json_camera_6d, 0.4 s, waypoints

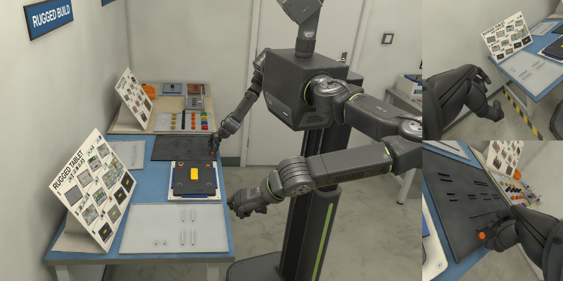R 13 40 1750, -11 87 48, -54 -45 71, 26, tips 12 20 104, 20 59 106, 6 59 106, -8 34 55, -18 33 50. L 92 185 891, 1 71 71, 99 8 -9, 26, tips 13 -13 90, 13 -66 92, 6 -36 62, -8 -34 55, -18 -32 50. Base. Camera 875, 3 -89 -46
{"right": {"position": [0.013, 0.040, 1.750], "rotation": [-0.834, 0.181, -0.522, -0.541, -0.453, 0.709], "gripper": 0.026, "thumb": [0.012, 0.020, 0.104], "index": [0.020, 0.059, 0.106], "middle": [0.006, 0.059, 0.106], "ring": [-0.008, 0.034, 0.055], "little": [-0.018, 0.033, 0.050]}, "left": {"position": [0.092, 0.185, 0.891], "rotation": [0.120, -0.704, 0.700, 0.993, 0.081, -0.089], "gripper": 0.026, "thumb": [0.013, -0.013, 0.090], "index": [0.013, -0.066, 0.092], "middle": [0.006, -0.036, 0.062], "ring": [-0.008, -0.034, 0.055], "little": [-0.018, -0.032, 0.050]}, "base": [0.000, 0.000, 0.000]}

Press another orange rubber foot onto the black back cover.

{"right": {"position": [0.009, 0.058, 1.752], "rotation": [-0.833, 0.180, -0.523, -0.542, -0.451, 0.709], "gripper": 0.026, "thumb": [0.012, 0.020, 0.104], "index": [0.020, 0.059, 0.106], "middle": [0.006, 0.059, 0.106], "ring": [-0.008, 0.034, 0.056], "little": [-0.017, 0.033, 0.049]}, "left": {"position": [0.092, 0.185, 0.891], "rotation": [0.121, -0.704, 0.700, 0.993, 0.082, -0.089], "gripper": 0.025, "thumb": [0.013, -0.013, 0.090], "index": [0.014, -0.065, 0.092], "middle": [0.006, -0.036, 0.062], "ring": [-0.008, -0.035, 0.055], "little": [-0.018, -0.033, 0.049]}, "base": [0.000, 0.000, 0.000]}
